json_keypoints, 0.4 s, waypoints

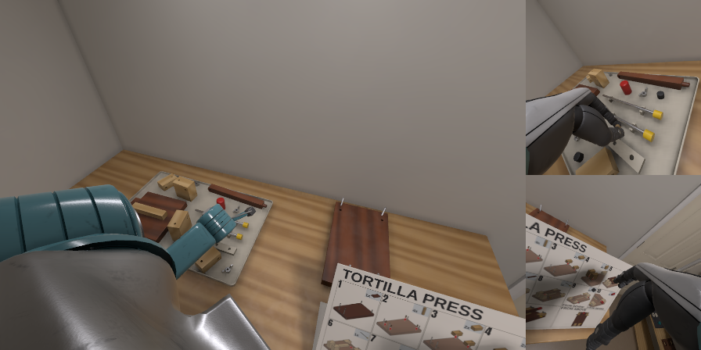R 376 -161 273, 0 0 -100, 100 0 0, 96, tips 15 -12 123, 21 106 124, 4 106 125. L 291 506 71, 25 0 -97, 0 -100 0, 0, tips 15 -38 124, 16 -53 126, 6 -45 64. Base. Head 50 40. Camera 77 65 699, 49 58 -65, 76 -65 0
{"right": {"points": [376.5, -161.3, 393.4, 318.4, -161.3, 273.4, 434.4, -161.3, 273.4], "thumb": [15.0, -11.9, 123.1], "index": [21.2, 105.6, 124.3], "middle": [4.0, 106.1, 125.3]}, "left": {"points": [260.1, 505.6, 187.5, 290.7, 495.6, 71.5, 290.7, 515.6, 71.5], "thumb": [15.2, -38.2, 124.1], "index": [16.4, -53.2, 125.6], "middle": [6.4, -44.5, 64.4]}, "base": [0.0, 0.0, 0.000], "head": [0.866, 0.704]}

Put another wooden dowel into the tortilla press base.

{"right": {"points": [376.7, -161.3, 393.6, 318.7, -161.3, 273.6, 434.7, -161.3, 273.6]}, "left": {"points": [348.4, 489.5, 199.2, 366.3, 463.5, 83.0, 378.4, 479.4, 83.0], "thumb": [16.0, -43.6, 122.5], "index": [17.2, -46.8, 123.4], "middle": [6.4, -44.5, 64.2]}}
